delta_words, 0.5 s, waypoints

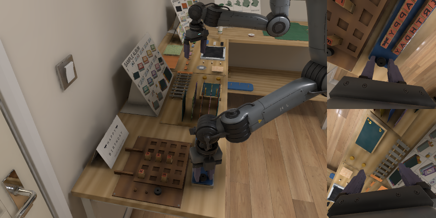R 150 526 1220, 0 100 0, -84 0 -55, 94. L 123 693 572, 0 100 0, 98 0 18, 36. Base. Camera 735, -1 58 81, 100 2 0

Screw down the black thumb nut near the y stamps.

R right 0 L left 1 near 1 ccw 47 B500500500
